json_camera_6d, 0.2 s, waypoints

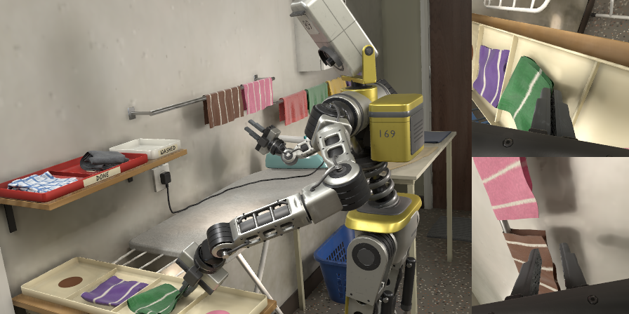R 56 -125 2152, -74 -60 30, -41 76 50, 26. L -119 318 1282, -43 67 61, 74 65 -19, 3. Base. Camera 1513, -10 -97 -24
{"right": {"position": [0.056, -0.125, 2.152], "rotation": [0.530, -0.250, 0.810, -0.413, 0.759, 0.504], "gripper": 0.026}, "left": {"position": [-0.119, 0.318, 1.282], "rotation": [0.519, -0.370, 0.771, 0.739, 0.647, -0.186], "gripper": 0.003}, "base": [0.000, 0.000, 0.000]}

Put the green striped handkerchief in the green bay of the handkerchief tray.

{"right": {"position": [0.056, -0.125, 2.152], "rotation": [0.530, -0.250, 0.810, -0.413, 0.759, 0.504], "gripper": 0.026}, "left": {"position": [-0.117, 0.320, 1.283], "rotation": [0.523, -0.366, 0.770, 0.735, 0.651, -0.190], "gripper": 0.000}, "base": [0.000, 0.000, 0.000]}
